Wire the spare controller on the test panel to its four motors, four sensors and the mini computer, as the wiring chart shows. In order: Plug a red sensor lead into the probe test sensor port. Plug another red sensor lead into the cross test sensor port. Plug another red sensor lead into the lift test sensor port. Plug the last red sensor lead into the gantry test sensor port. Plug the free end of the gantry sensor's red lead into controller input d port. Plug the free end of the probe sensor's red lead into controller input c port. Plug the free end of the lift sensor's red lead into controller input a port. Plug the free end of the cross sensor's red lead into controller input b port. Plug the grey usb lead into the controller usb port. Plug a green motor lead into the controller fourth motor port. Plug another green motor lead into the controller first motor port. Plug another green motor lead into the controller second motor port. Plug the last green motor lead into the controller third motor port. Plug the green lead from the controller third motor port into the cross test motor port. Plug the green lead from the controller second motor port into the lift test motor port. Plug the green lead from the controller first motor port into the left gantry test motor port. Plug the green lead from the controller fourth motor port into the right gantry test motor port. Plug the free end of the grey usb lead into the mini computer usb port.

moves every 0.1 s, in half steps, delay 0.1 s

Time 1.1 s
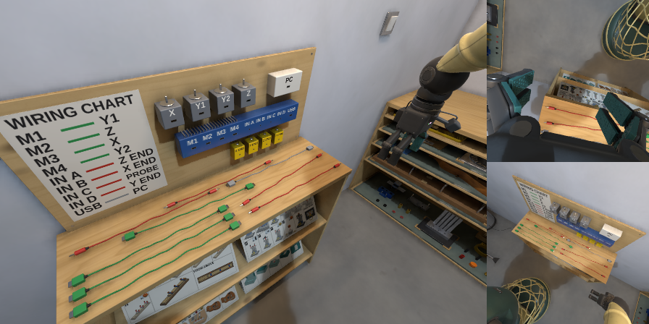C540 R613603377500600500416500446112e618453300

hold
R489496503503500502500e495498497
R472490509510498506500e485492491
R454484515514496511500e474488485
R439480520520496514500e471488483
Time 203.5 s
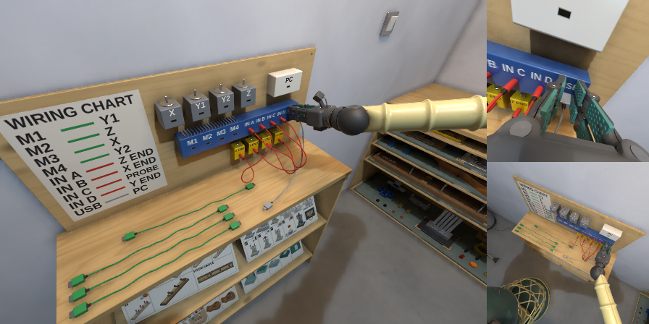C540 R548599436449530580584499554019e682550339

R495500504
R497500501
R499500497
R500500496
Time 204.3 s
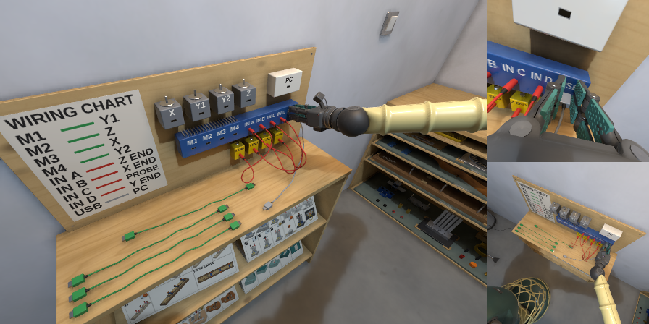C540 R548599435449529581584499554031e683551339

R500498496
hold
R498498499
R501494494
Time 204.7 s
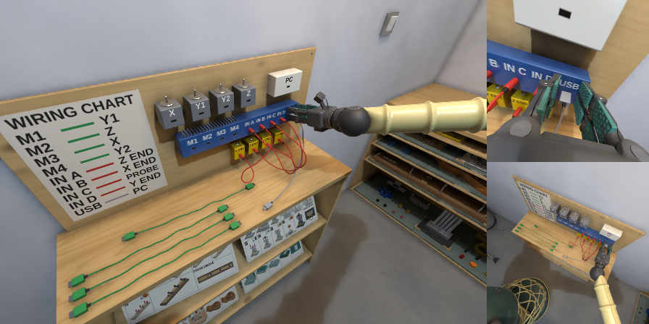C540 R548599435449529581584499554036e683551338

R506490490
R508488486
R509486485
R510484483
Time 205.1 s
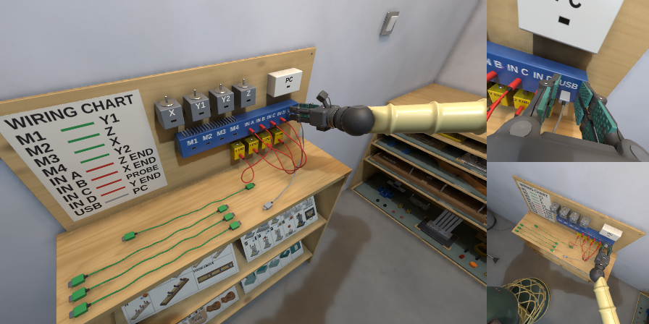C540 R550596432449529581584499554036e686554336

R506486485
R504490489
R502496492
hold
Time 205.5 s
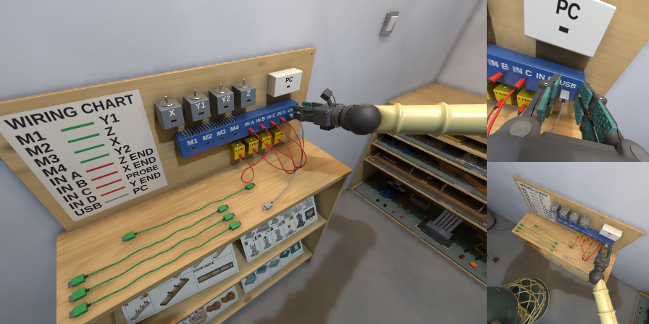C540 R551595430449529581584499554036e688556333

R498498499
hold
hold
R516492472498502499492
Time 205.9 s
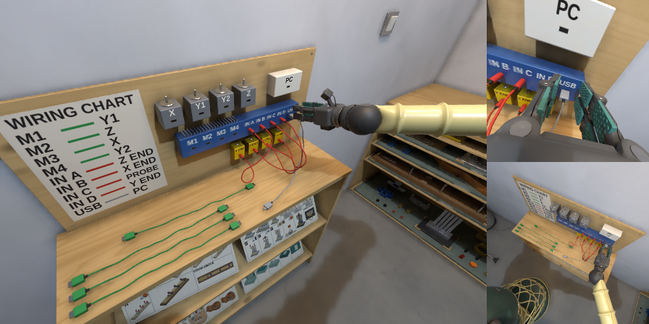C540 R551595430449529581584499554036e688556333

R531486444495504497500
R540486424491506495500
R535490421489508491500
R520494435488512493500
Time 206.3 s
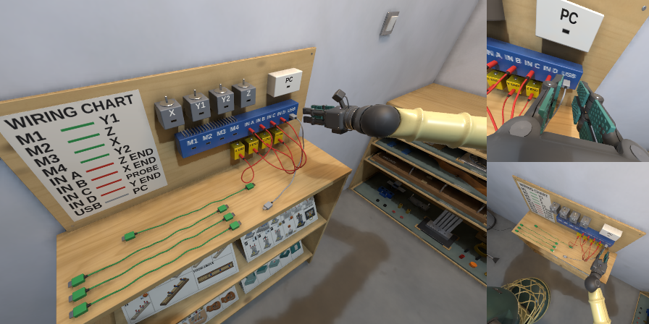C540 R559592413454537581587499549028e697573323

R504498451487518495500
R490502459484524495500
R480504460484526495500
R472504458484528495500
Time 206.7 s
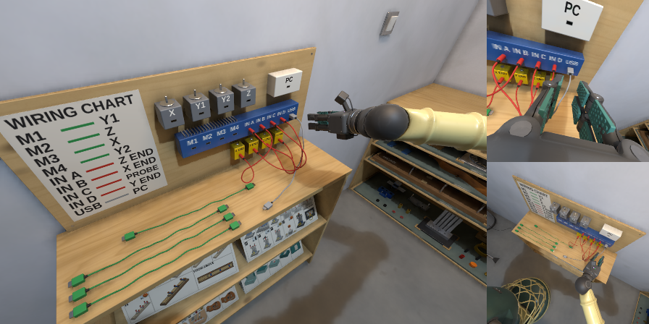C540 R557593404469547583594502534028e693562328

R464506455484528495500
R457506456484528495500
R454508456484528495500
R454510456484528495500
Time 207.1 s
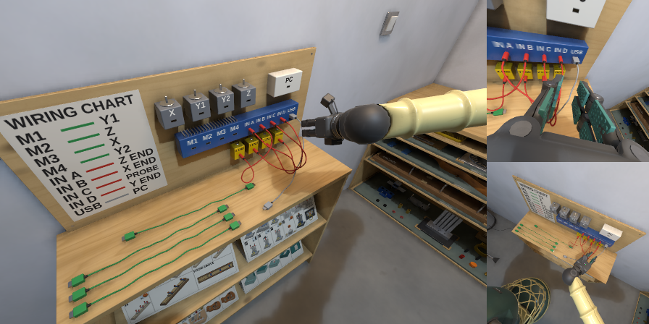C540 R548594395488557581599502513028e674534342

R454510456484528495500
R453510458484528495500
R451510462484528495500
R452512467489528498500
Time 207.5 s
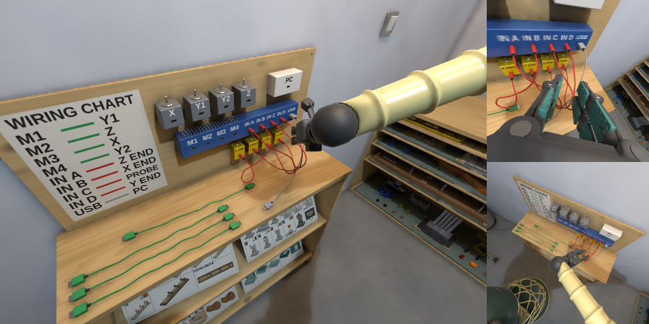C540 R538597386506566575600500493028e649515352

R454514468495530497500
R453520470499530497500
R449524472504530498500
R449528477507530497500
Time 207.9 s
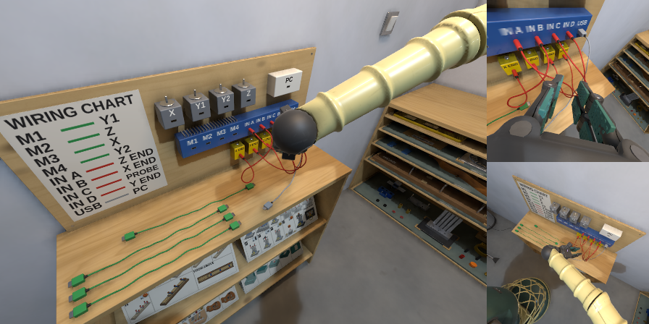C540 R528601380524565573595498470028e621507359

R449532479507530497500
R450536482507530497500e376516524
R451540485505530496500e382520518
R453546489504530498500e374502500
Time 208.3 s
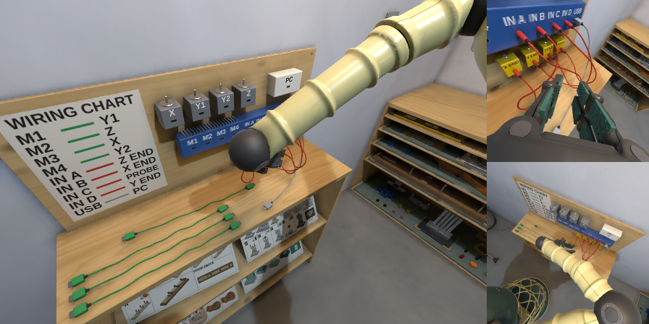C540 R518609377540561568587498451028e594509364

R456546492505530499500e380498491
R461542495506530497500e391502489
R466542498506528497500e394502483
R473542503510526492500e389500476
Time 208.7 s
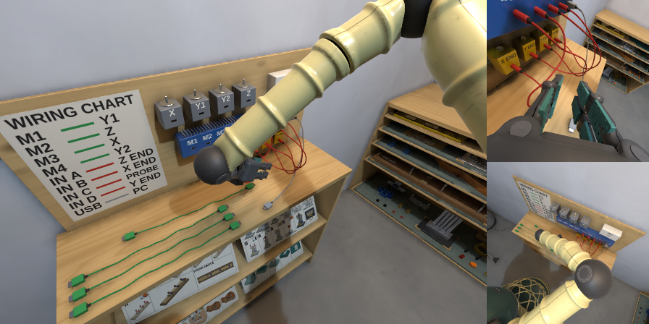C540 R510619376556557560574499433028e568510362

R476540502513522487500e381504469
R475544504512520484500e374508458
R476546509513520482500e367512449
R477548515515520483500e368522445
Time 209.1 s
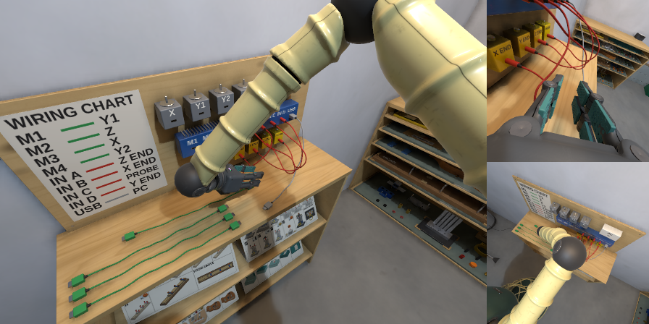C540 R504629378572543554561497421028e540511354

R477546515515518483500e378532444
R484538511511514486500e407536457
R490526508507510492500e444528474
R497512505504504498500
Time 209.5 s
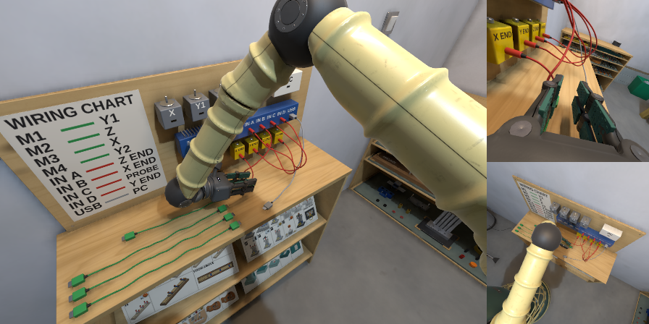C540 R501637381582531548551498414028e519519345

hold
hold
R500502504500500500500e491500492
R499506509e483500485
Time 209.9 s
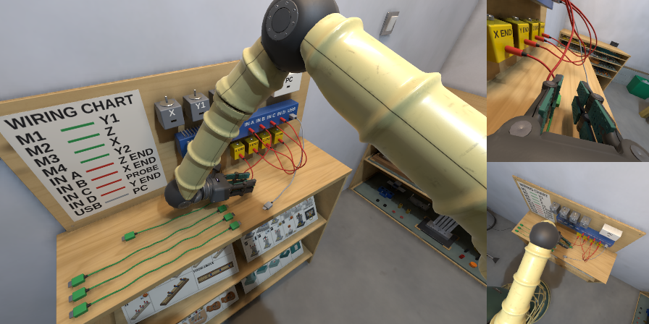C540 R501638382582530548551499414028e517519344

R497508512e480500486
R498506515503500499500e480502486
R499506513e488504493
R499506509e497506498
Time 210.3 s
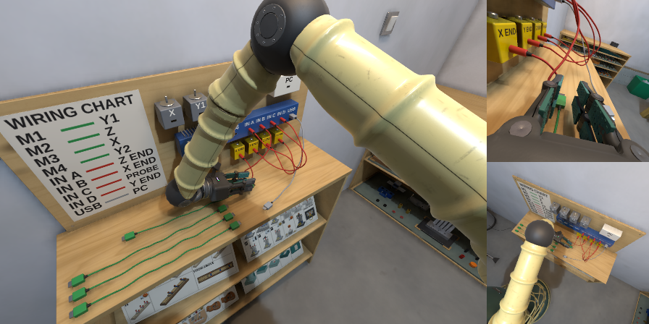C540 R501639385583529548550500414028e514520341

R500502504
hold
hold
hold
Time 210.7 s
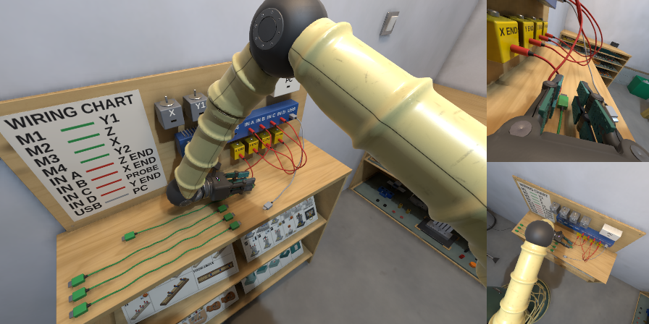C540 R500640385583529548551500414028e514520341

R503506502500498500500
R504512505500496500500
R502514504
R499514502
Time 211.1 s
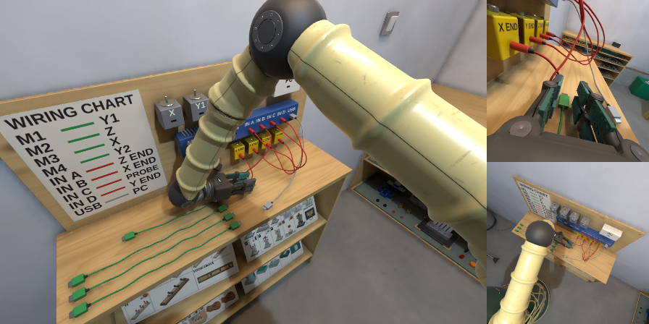C540 R501642386582529550552499415028e513521341

hold
hold
R500504500499498502500
hold
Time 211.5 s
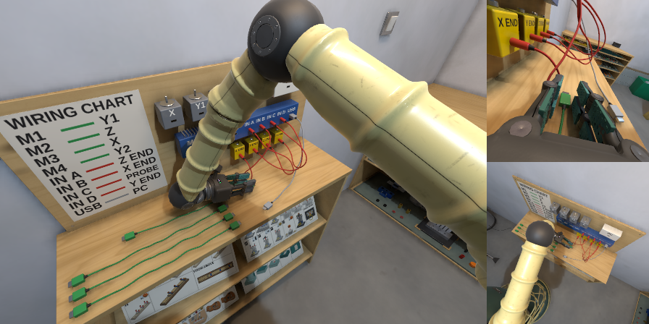C540 R501642386581529550552500415028e513522341

hold
R498504499
R498506499
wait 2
R497502498
R497500498
hold
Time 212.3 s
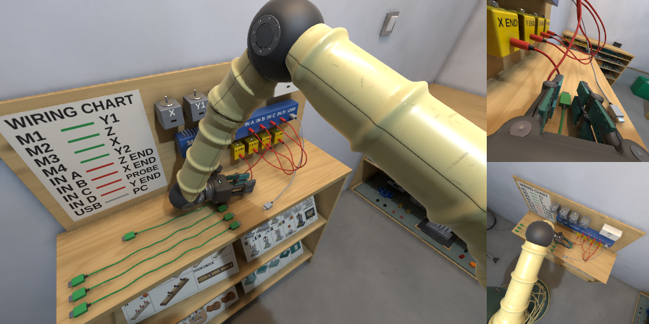C540 R501642386581529550552500415028e513522341

hold
R497500498499500502472
hold
hold
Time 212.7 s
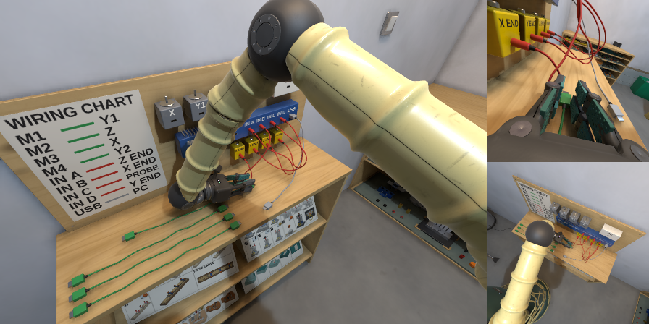C540 R501642385581529550552500415019e513522341

R500502500498500499500
hold
hold
R499484486
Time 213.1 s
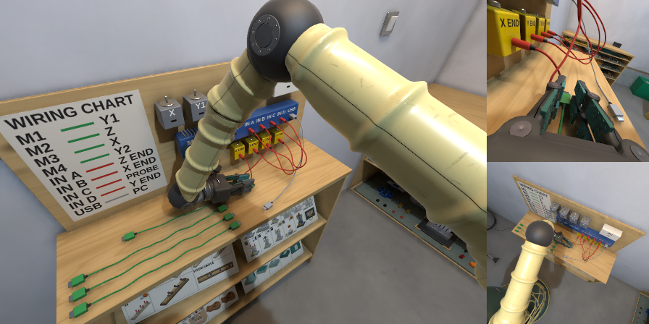C540 R501642386582529550552500415019e513522341

R497466473499498502500
R496450475498492503500
R500446484495488504500
R504448493492480505500
